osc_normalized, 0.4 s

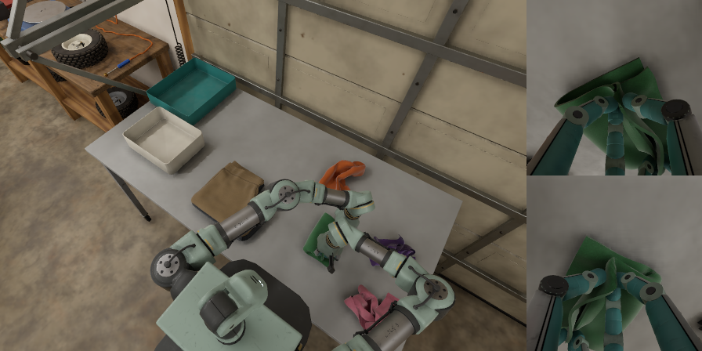R 445 -60 861, 1 13 -99, 0 99 13, 3, tips 0 -19 146, 5 2 148, -4 1 148. L 571 -61 861, 0 12 -99, 0 -99 -12, 3, tips 0 19 146, 5 0 147, -4 0 148. Base. Camera 1 -114 1959, 45 33 -83, 59 -81 0

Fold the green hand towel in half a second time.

[0.000, 0.000, 0.000, 0.000, 0.000, 0.000, 0.54, 0.000, -0.085, 0.023, 0.206, 0.118, 0.047, -0.198, 0.117, 0.047, 0.000, 0.000, 0.000, 0.000, 0.000, 0.000, 0.54, 0.000, 0.072, 0.020, 0.199, -0.117, 0.045, -0.211, -0.122, 0.044, 0.000, 0.000, 0.000]
